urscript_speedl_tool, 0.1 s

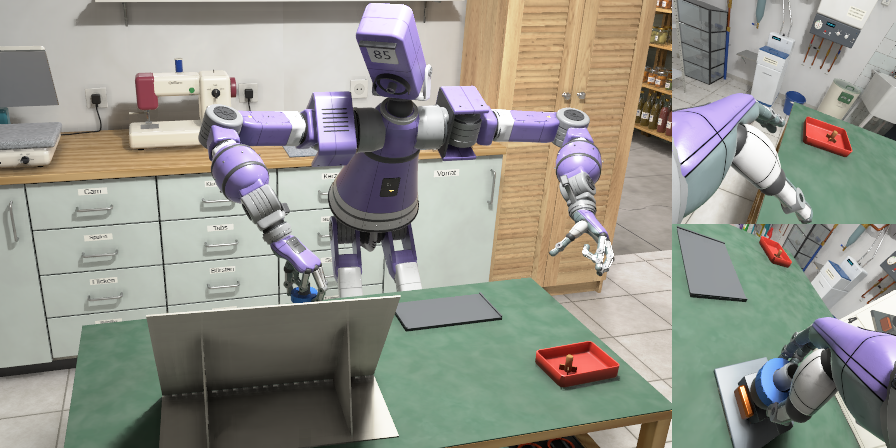R -57 736 1368, -1 100 0, 85 1 -53, 51, tips 12 12 124, 24 79 125, 7 79 125, -10 43 57. L 578 695 1482, -56 64 -53, -69 0 73, 96, tips 15 12 123, 24 -106 124, 7 -106 126, -10 -40 66. Base. Camera 1650, 1 38 92, 100 -2 0

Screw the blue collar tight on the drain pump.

speedl(in_tool([-0.002, 0.001, -0.006, -0.04, 0.02, 0.18]), a=5) # right
rq_move(156) # right
set_thumb([-0.030, -0.117, 0.008]) # right
set_index([0.003, 0.055, 0.008]) # right
set_middle([0.004, 0.050, 0.010]) # right
set_ring([0.000, 0.000, 0.000]) # right
speedl(in_tool([0.000, 0.000, 0.000, 0.00, 0.00, 0.00]), a=5) # left
rq_move(0) # left
set_thumb([0.000, 0.000, 0.000]) # left
set_index([0.000, 0.000, 0.000]) # left
set_middle([0.000, 0.000, 0.000]) # left
set_ring([0.000, 0.000, 0.000]) # left
set_base([0.000, 0.000, 0.00])
